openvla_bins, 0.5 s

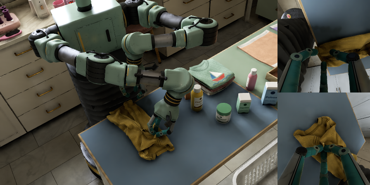R 65 152 1036, -34 80 49, -79 -52 32, 0, tips 0 -10 144, 6 4 143, -6 4 142. L -20 2 1155, -2 77 63, 75 43 -51, 37, tips 0 27 146, 23 -13 147, -23 -13 146. Base. Camera 1704, -12 -71 -70

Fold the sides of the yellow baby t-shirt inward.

126 128 128 128 128 128 9 128 128 128 128 128 128 128 128 128 128 128 128 128 128 128 67 128 128 128 128 128 128 128 128 128 128 128 128
